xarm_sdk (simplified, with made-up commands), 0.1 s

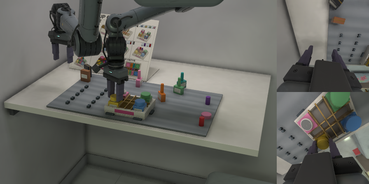R 210 162 75, 0 0 -100, -81 -59 0, 40. L 480 367 143, 0 0 -100, -61 -79 0, 66. Base. Camera -1319 312 767, 90 -14 -40, -14 -99 3
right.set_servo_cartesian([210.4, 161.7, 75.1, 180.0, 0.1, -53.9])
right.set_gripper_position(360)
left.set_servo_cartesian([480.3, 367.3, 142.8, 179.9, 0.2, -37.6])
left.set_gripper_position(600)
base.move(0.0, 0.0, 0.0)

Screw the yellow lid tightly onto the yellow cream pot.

right.set_servo_cartesian([210.0, 160.8, 73.1, 180.0, 0.1, -68.4])
right.set_gripper_position(289)
left.set_servo_cartesian([480.5, 366.9, 142.8, 179.9, 0.1, -37.6])
base.move(0.1, 0.1, 0.0)
